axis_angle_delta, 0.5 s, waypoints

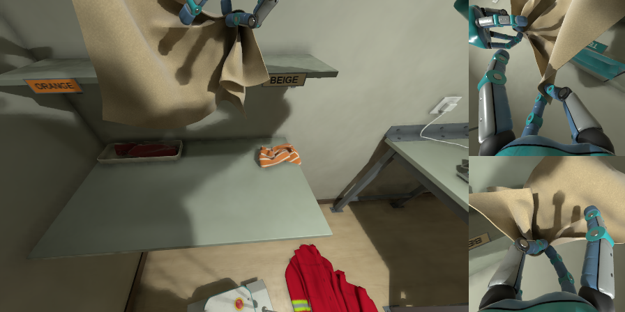R 464 -94 1261, 63 41 -66, 55 36 75, 0, tips 0 -8 121, 75 0 122, 0 4 119, -75 0 122. L 464 77 1336, 58 -69 -42, -23 35 -91, 0, tips 0 4 125, 75 0 122, 0 -5 127, -75 0 122. Base. Head -15 45. Camera 155 -21 1275, 68 -18 -71, -26 -97 0

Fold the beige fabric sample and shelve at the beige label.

right position: 0.1 0.3 -1.4; rotation: -0.42 0.88 0.20 0.7; thumb: 0.0 2.4 -1.9; index: 0.0 0.0 0.0; middle: 0.0 -2.8 -2.6; ring: -0.1 0.0 0.0
left position: 0.3 0.4 0.9; rotation: 0.21 0.87 0.45 4.7; thumb: 0.0 -3.2 -2.8; index: 0.1 0.0 -0.1; middle: 0.0 4.9 -4.5; ring: 0.0 0.0 0.0
